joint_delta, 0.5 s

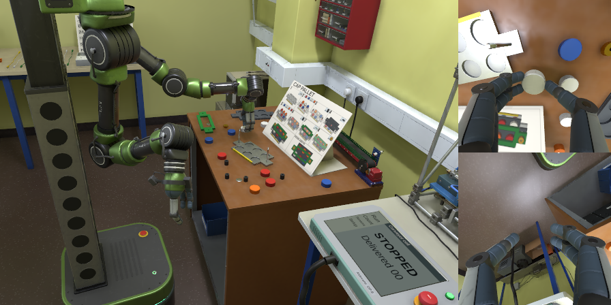R joints 56 -18 141 -30 -100 -120, 207 -467 116, 16 0 -99, 55 83 9, 50, tips 0 -34 146, 12 33 146, -12 33 146. L joints -17 42 52 -38 -100 -83, 684 107 65, 0 -3 -100, 9 100 -3, 31, tips 0 24 144, 12 -24 146, -12 -24 147. Torso joints 559. Base. Camera -9 -1297 826, 34 79 -50, 93 -38 4

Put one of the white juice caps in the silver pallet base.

Rt500500500i500500500m500500500 L371514487503536456485t500487497i500511496m500511496 B500500500
